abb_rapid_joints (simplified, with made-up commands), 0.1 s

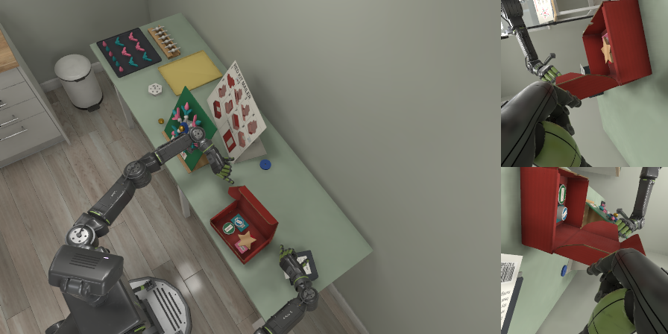R joints 95 36 -108 42 -10 65 25, 693 -222 1023, 75 40 -53, -47 88 1, 70, tips 15 -12 123, 15 103 125, 6 44 75, -10 40 66, -21 39 59. L joints 84 31 -70 30 137 -81 -151, 687 226 1024, 70 -48 -53, 56 83 0, 71, tips 15 12 123, 15 -104 124, 6 -43 74, -10 -40 66, -21 -39 60. Torso joints 395. Base. Camera 224 -346 2444, 34 34 -88, 82 -57 10
T_ROB_R: MoveAbsJ [95.3,36.1,-108.3,42.0,-9.9,64.5,24.7], v10, fine, tool0;
T_ROB_R: g_MoveTo 70.5;
T_ROB_R: Set_thumb [15.0,-12.4,122.9];
T_ROB_R: Set_index [15.4,102.6,124.7];
T_ROB_R: Set_middle [6.1,43.6,74.6];
T_ROB_R: Set_ring [-9.8,40.2,66.2];
T_ROB_R: Set_little [-21.4,39.3,59.4];
T_ROB_L: MoveAbsJ [83.9,31.1,-70.0,29.8,136.8,-81.2,-151.3], v10, fine, tool0;
T_ROB_L: g_MoveTo 70.9;
T_ROB_L: Set_thumb [15.1,12.2,123.0];
T_ROB_L: Set_index [14.8,-104.1,124.2];
T_ROB_L: Set_middle [5.9,-43.3,74.4];
T_ROB_L: Set_ring [-10.0,-40.0,66.2];
T_ROB_L: Set_little [-21.3,-39.0,59.7];
Set_torso [394.6];
Set_base [0.0,0.0,0.0];

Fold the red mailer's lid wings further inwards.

T_ROB_R: MoveAbsJ [94.9,33.0,-107.9,39.5,-10.2,65.5,24.7], v150, fine, tool0;
T_ROB_R: Set_thumb [14.9,-12.4,123.3];
T_ROB_R: Set_index [15.4,105.3,123.7];
T_ROB_R: Set_middle [5.9,43.1,74.9];
T_ROB_R: Set_ring [-9.8,40.4,65.7];
T_ROB_R: Set_little [-21.3,39.3,59.5];
T_ROB_L: MoveAbsJ [82.4,34.8,-69.8,39.3,136.4,-76.0,-147.0], v400, fine, tool0;
T_ROB_L: Set_thumb [14.9,12.1,123.3];
T_ROB_L: Set_index [14.5,-106.9,123.4];
T_ROB_L: Set_middle [5.9,-44.0,74.4];
T_ROB_L: Set_ring [-10.0,-40.0,65.7];
T_ROB_L: Set_little [-20.9,-39.1,59.1];
